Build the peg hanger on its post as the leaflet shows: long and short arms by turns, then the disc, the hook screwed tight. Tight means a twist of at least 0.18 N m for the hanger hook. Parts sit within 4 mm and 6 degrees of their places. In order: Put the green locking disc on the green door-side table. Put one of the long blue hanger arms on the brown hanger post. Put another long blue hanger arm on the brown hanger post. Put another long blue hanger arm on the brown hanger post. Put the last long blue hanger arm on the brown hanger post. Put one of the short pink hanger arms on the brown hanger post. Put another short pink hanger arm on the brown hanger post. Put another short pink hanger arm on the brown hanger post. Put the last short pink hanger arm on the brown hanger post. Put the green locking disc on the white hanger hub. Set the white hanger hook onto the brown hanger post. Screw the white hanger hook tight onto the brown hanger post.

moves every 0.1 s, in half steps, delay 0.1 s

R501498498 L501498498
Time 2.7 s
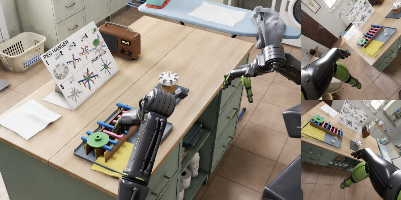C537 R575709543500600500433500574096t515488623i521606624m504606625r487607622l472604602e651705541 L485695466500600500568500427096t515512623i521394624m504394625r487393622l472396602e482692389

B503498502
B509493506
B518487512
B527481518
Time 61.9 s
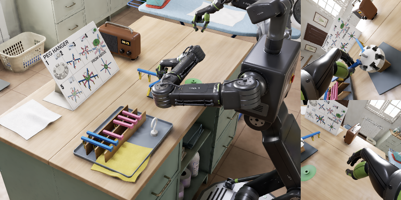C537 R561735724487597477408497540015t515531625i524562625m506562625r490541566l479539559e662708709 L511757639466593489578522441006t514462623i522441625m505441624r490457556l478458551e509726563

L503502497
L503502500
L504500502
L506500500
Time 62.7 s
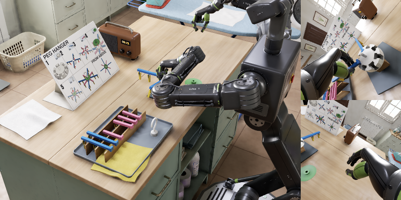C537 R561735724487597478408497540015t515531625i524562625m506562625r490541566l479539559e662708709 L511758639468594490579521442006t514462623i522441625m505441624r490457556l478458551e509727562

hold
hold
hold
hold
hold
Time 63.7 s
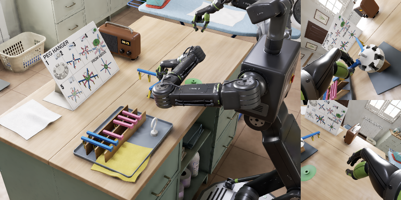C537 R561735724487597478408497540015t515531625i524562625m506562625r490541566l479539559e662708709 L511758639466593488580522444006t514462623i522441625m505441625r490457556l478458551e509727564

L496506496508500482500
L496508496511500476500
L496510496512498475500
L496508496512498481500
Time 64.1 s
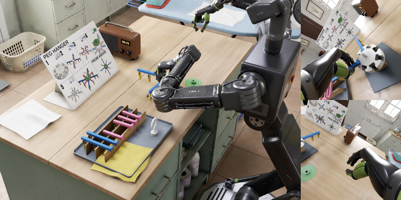C537 R561735724487597478408497540015t515531625i524562625m506562625r490541566l479539559e662708709 L511760638480598492584513447006t514463623i523441625m505441624r490457556l478458551e509730560

L497508494510500485500
L499506496507500490500
L502504496
L500504497
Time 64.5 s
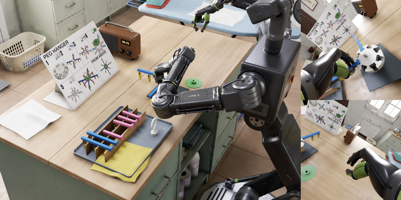C537 R561735724487597477408497540015t515531625i524562625m506562625r490541566l479539559e662708709 L510762638492600499585506448006t514463623i523441625m505441624r490457556l478458551e509733555

L500504497
L500504497
L503502497
L503502497
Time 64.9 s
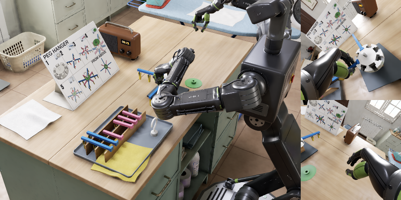C537 R561735724487597477408497540015t515531625i524562625m506562625r490541566l479539559e662708709 L510764638493600500585506448006t514463623i523441625m506441624r490457556l478458551e509734554

L502502496
L500502497t504478491
L500502497
hold
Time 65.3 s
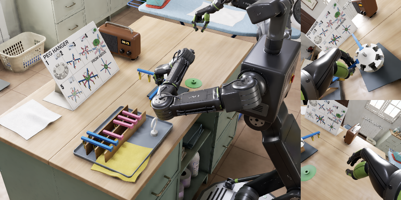C537 R561735724487597478408497540015t515531625i524562625m506562625r490541566l479539559e662708709 L510764638492600500585506448006t515463623i523441625m506441624r490457556l478458551e509734554

hold
Lt502484494i498510496m500509496
Lt501495499i499503499m500503499
Lt500501500i500499500m500499500
Lt500503500i500496500m500496500
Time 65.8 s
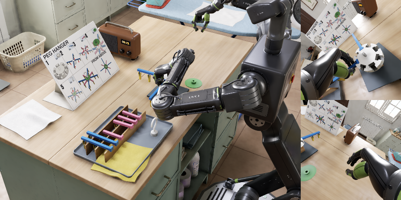C537 R561735724487597478408497540015t515531625i524562625m506562625r490541566l479539559e662708709 L510764638492600500585506448007t515463624i523441625m506441625r490457556l478458551e509734554

Lt500503500
Li500498500
Lt500503500r500501502l500501501
Lr500500504l501502503
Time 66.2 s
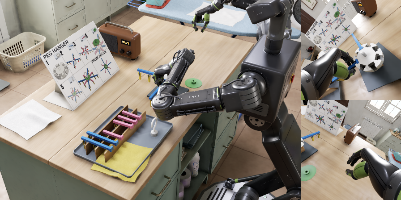C537 R561735724487597477408497540015t515531625i524562625m506562625r490541566l479539559e662708709 L510765638493600500585506448014t514467624i523437625m506437625r490457556l478458551e509734554

Lt501503500i501499500r500501503l501502505
Lt501502501i501499501m500499501r500501506
hold
L502496496r500501505l500500502
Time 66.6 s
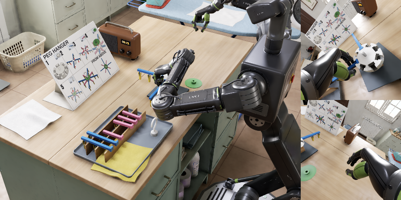C537 R561735724487597478408497540015t515531625i524562625m506562625r490541566l479539559e662708709 L510765638493600500585506448019t515470624i524436625m506436625r490459562l479461556e509734554

L502488496r500500502
L500478497r500500502l500500502
L501464499r500500501l500500502
L500450497e493470513
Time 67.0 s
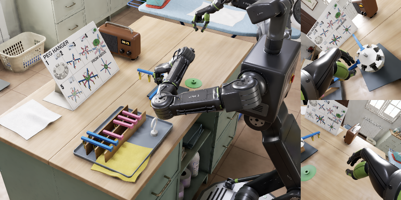C537 R561735724487597478408497540015t515531625i524562625m506562625r490541566l479539559e662708709 L510762638493600500585506448019t515470625i524436626m506436626r490459565l479461558e509733554

L493434487500494500500
L482432473500488500500
L467454451499478499500e488466476
L457480434500470497500e484462454
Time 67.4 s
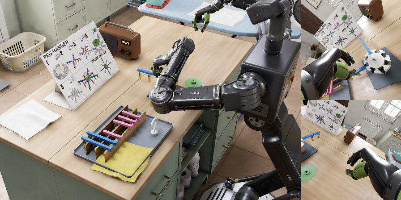C537 R561734724487597477408497540015t515531625i524562625m506562625r490541566l479539559e662708709 L508749634493600499588506454019t515470625i524436626m506436626r490460566l478461559e507727555

L454492425501468499500e485456440
L456496421500466500500e486456436
L455496424500466500500e492454442
L457500425500468497500e496458443
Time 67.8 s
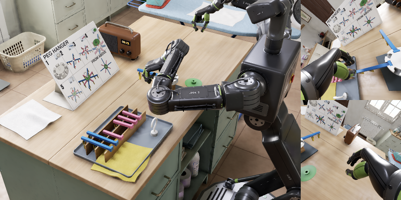C537 R561735724487597478408497540015t515531625i524562625m506562625r490541566l479539559e662707709 L498748618494600498597506477019t515470625i524436626m506436626r490460566l478461559e504717542

L455496427500468497500e499456443
L454498425499466499500e502468446
L454494425500466500500e504470452
Re500494500 L455498424501466499500e508478451
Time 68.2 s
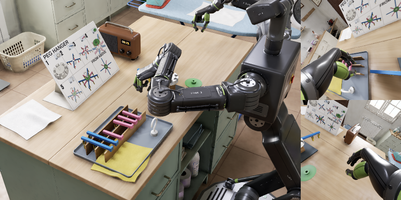C537 R561734724487597477408497540015t515531625i524562625m506562625r490541566l479539559e662708709 L488747602496600497600504502019t515470625i524436626m506436626r490460566l478461559e503709530

L455500424501466499500
L457502422500466500500
L455500424500468500500
L453500424501468499500
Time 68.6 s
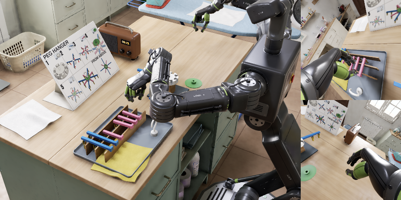C537 R561735724487597477408497540015t515531625i524562625m506562625r490541566l479539559e662707709 L479748588497600497597504524019t515470625i524436626m506436626r490460566l478461559e505707519

Re499502501 L453498427501466499500e511496465
L455496429500466500500
L457494431500466500500
L459496431500468500500
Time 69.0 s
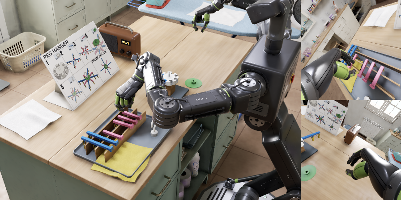C537 R561734724487597478408497540015t515531625i524562625m506562625r490541566l479539559e662708709 L468747571499600498586502551019t515470625i524436626m506436626r490460566l478461559e508707511

L458498427501468501500
L458500424501466501500
L457500422501466501500
Re499502501 L457500425501466501500e508494485
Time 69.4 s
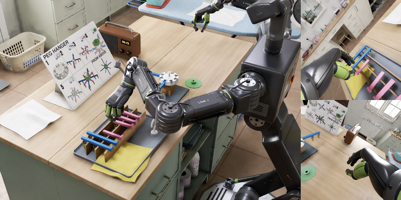C537 R561734724487597478408497540015t515531625i524562625m506562625r490541566l479539559e662708709 L459747555499600498571502571019t515470625i524436626m506436626r490460566l478461559e510707505

L455510429501468501500
L458522435500472500500
L472544450500478500500
L485556470501488501500
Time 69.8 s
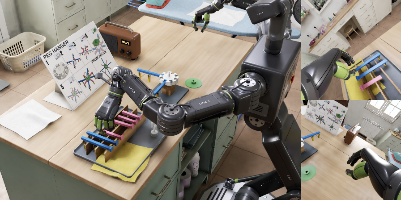C537 R561734724487597478408497540015t515531625i524562625m506562625r490541566l479539559e662708709 L449751540500600499553501585019t515470625i524436626m506436626r490460566l478461559e511708503

L496554484
L500542494
L503526500
L501514501
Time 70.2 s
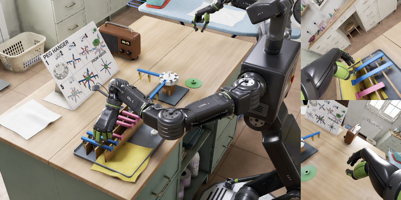C537 R561734724487597478408497540015t515531625i524562625m506562625r490541566l479539559e662708709 L448762538500600499550501586019t515470625i524436626m506436626r490460566l478461559e512712502

L501506501
hold
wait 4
L503496500
hold
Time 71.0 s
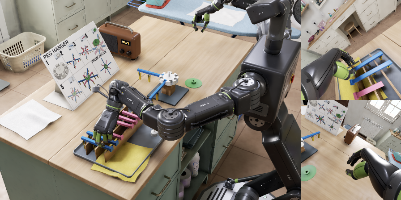C537 R561734724487597478408497540015t515531625i524562625m506562625r490541566l479539559e662708709 L448764538499600499550501586019t515470625i524436626m506436626r490460566l478461559e512713502

L503498500
hold
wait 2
L504504499500498500500
L504508499
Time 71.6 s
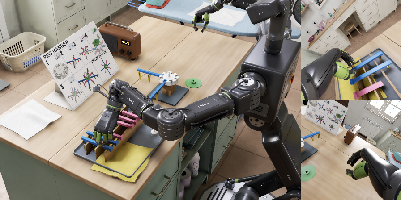C537 R561734724487597478408497540015t515531625i524562625m506562625r490541566l479539559e662708709 L448764538499600499550501586019t515470625i524436626m506436626r490460566l478461559e512713502

L504510499
L503510500
L501510499
L501510499
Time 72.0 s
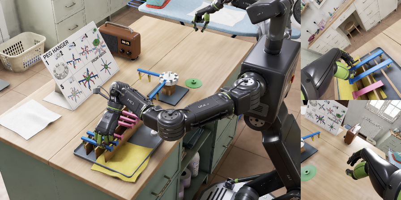C537 R561734724487597478408497540015t515531625i524562625m506562625r490541566l479539559e662708709 L449766538499600499550501587019t515470625i524436626m506436626r490460566l478461559e512713502

L501510499
L501510499
L501510499
L500510497
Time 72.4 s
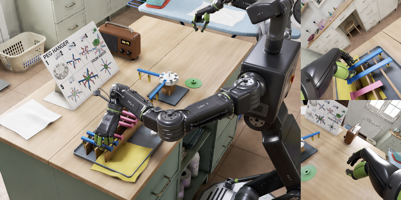C537 R561734724487597478408497540015t515531625i524562625m506562625r490541566l479539559e662708709 L449769538499600499550501587019t515470625i524436626m506436626r490460566l478461559e512714503

L500508497
L503504497
hold
hold
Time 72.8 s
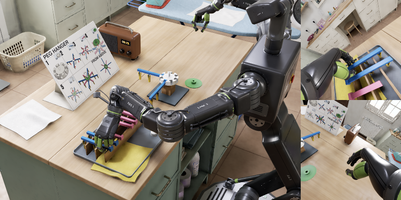C537 R561734724487597478408497540015t515531625i524562625m506562625r490541566l479539559e662708709 L449771538499600499550501587019t515470625i524436626m506436626r490460566l478461559e512715503

L501498499t500498500i500502500m501502500
Lt500494500i500506500m501506500
Li500506500
Lt500494500i500507500m500506500
Lt500499499i499502499m500506499
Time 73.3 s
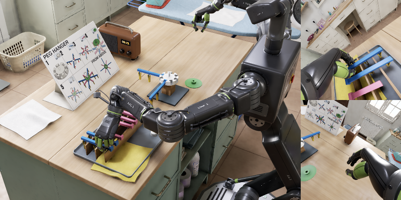C537 R561734724487597478408497540015t515531625i524562625m506562625r490541566l479539559e662708709 L449771538499600499550501587011t515466625i524441626m507441626r490460566l478461559e512715503

Lt500492497i499505498m499504498
Lt502481493i498509497m499507496r500500497l501500498
Lt503471488i498513495m499511494
Lt504471487i497514494m499512493r500500497l501500497
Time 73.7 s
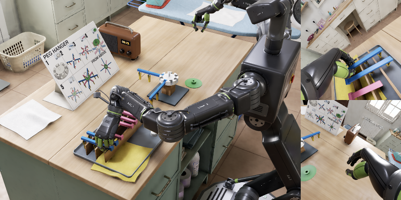C537 R561734724487597478408497540015t515531625i524562625m506562625r490541566l479539559e662708709 L449771538499600499550501587008t515465624i524443626m506443625r490460565l479461559e512715503

Lm499513493r500500497
L501494499l500500498
L503488500t503472488r500500497l500500498
L503474500t503473488i497515494r500500497l500499498e497486503
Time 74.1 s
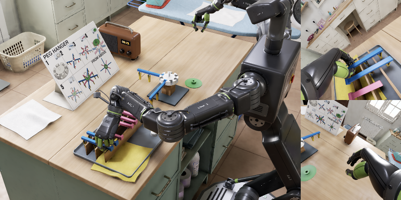C537 R561734724487597478408497540015t515531625i524562625m506562625r490541566l479539559e662708709 L449771538499600499550501587006t515464624i524443625m507443625r490460561l479461556e512715503

L503460497
L500442497r500499497l500499498
L503428500
L501418504
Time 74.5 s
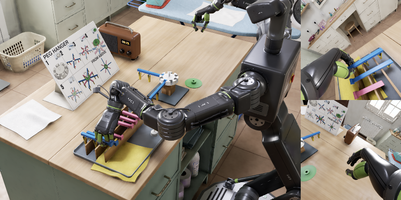C537 R561734724487597478408497540015t515531625i524562625m506562625r490541566l479539559e662707709 L449763538499600499549501587006t515464624i524443625m507443625r490459558l479460553e512712502

L500420506r500499499l500499499
L504424510500502500500
Re499502501 L511430517500506500500e495472510
L522450532501512501500r499499499
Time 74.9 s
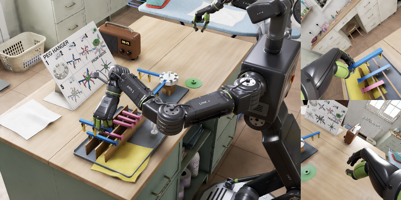C537 R561735724487597478408497540015t515531625i524562625m506562625r490541566l479539559e662707709 L449746540499600500550501587006t515464624i524443625m507443625r490458557l478459552e511707503

L534476548501518504500
L541492561500522506500
L542496565500524506500e495488513
L543498566501524504500e495480513
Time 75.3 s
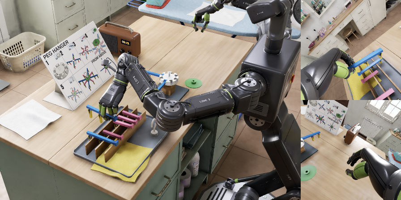C537 R561735724487597478408497540015t515531625i524562625m506562625r490541566l479539559e662708709 L455739550496600500560502580006t515464624i524443625m507443625r490458556l478458551e511705505

L541496563503524503500e495478515
L541498563503524503500
L542500562501524504500e492486521
L543498563501524504500e492474524
